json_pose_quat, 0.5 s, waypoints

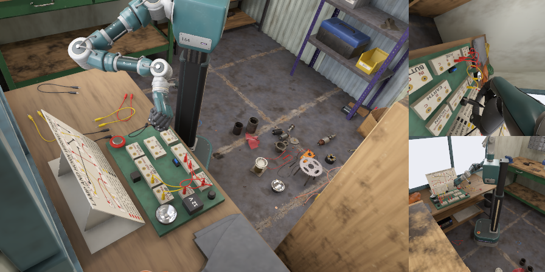R 463 -44 940, 51 -37 -77, 58 81 -1, 0, tips 18 35 106, 19 55 108, 6 45 63, -10 43 56, -22 42 51. Base. Camera 1211 182 1791, -67 -3 -74, -19 97 14
{"arm": {"position": [0.463, -0.044, 0.940], "rotation": [0.321, 0.287, 0.897, -0.106], "gripper": 0.000, "thumb": [0.018, 0.035, 0.106], "index": [0.019, 0.055, 0.108], "middle": [0.006, 0.045, 0.063], "ring": [-0.010, 0.043, 0.056], "little": [-0.022, 0.042, 0.051]}, "base": [0.000, 0.000, 0.000]}

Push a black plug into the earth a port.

{"arm": {"position": [0.480, -0.034, 0.914], "rotation": [0.402, 0.327, 0.845, -0.134], "thumb": [0.018, 0.039, 0.104], "index": [0.020, 0.051, 0.106], "ring": [-0.011, 0.043, 0.056]}}
